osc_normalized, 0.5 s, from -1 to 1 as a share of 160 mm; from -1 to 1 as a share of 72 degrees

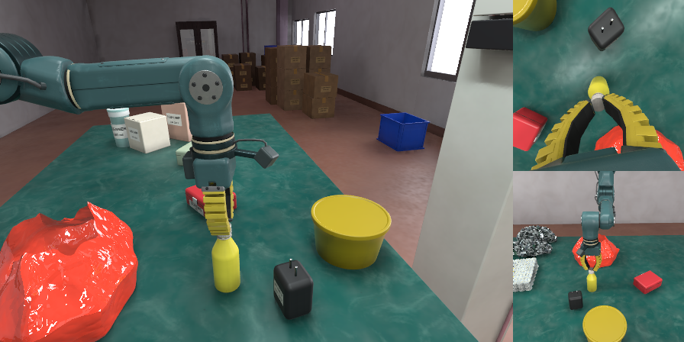R 303 -83 132, 2 0 -100, -23 -97 0, 19. Camera 290 -516 426, 15 90 -42, 98 -18 -3

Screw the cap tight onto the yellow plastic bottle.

[-0.013, 0.000, -0.050, 0.004, 0.004, -0.137, 0.77]
